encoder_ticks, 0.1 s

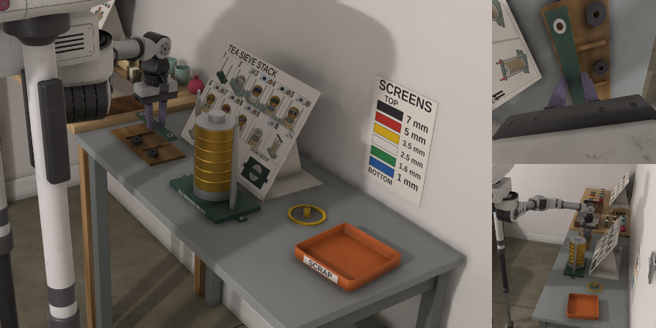R joints -79 80 94 64 97 82 107, 680 459 62, 0 -1 -100, -100 5 0, 27. Torso joints 684. Base. Camera -329 -1234 959, 55 70 -46, 80 -60 5
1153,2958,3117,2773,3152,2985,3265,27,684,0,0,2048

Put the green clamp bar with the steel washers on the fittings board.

1159,2943,3127,2758,3160,2967,3271,17,684,0,0,2048
